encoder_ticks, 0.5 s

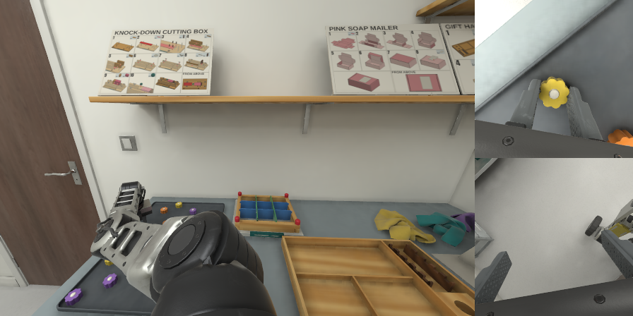R joints 145 54 -122 120 -52 115 -169, 272 -289 326, -32 -34 -88, -73 68 0, 110. L joints -59 36 102 39 -132 74 11, -271 732 24, -12 23 -97, 89 45 0, 33. Torso joints 467. Base. Head 80 18. Camera 56 92 524, 17 94 -31, 98 -17 0
3695,2657,655,3417,1461,3362,129,110,1380,2460,3207,2494,542,2888,2168,33,467,0,0,2048,2958,2252

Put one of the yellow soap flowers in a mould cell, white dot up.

3696,2656,656,3415,1462,3363,128,110,1355,2446,3224,2562,550,2941,2195,29,466,0,0,2048,2957,2252
